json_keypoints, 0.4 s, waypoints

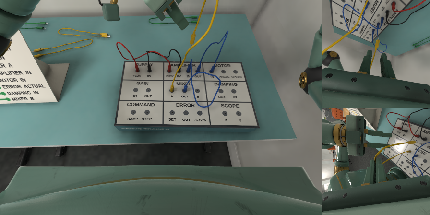R 461 -109 365, -12 80 -59, 49 -46 -74, 2. L 493 -42 288, 20 -58 -79, 95 32 0, 21. Base. Head 0 66. Camera 177 0 502, 40 0 -91, 0 -100 0
{"right": {"points": [476.1, -205.6, 435.5, 455.7, -104.3, 373.4, 466.8, -114.7, 356.9]}, "left": {"points": [469.7, 26.9, 382.7, 512.8, -35.5, 287.5, 473.6, -48.9, 287.5]}, "base": [0.0, 0.0, 0.000], "head": [0.001, 1.154]}

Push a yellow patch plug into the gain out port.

{"right": {"points": [476.3, -205.7, 435.3, 456.4, -105.0, 372.4, 466.3, -114.2, 357.6]}, "left": {"points": [481.7, 7.3, 331.8, 537.5, -54.9, 239.7, 475.9, -76.2, 239.9]}, "base": [-0.2, 0.2, -0.001]}
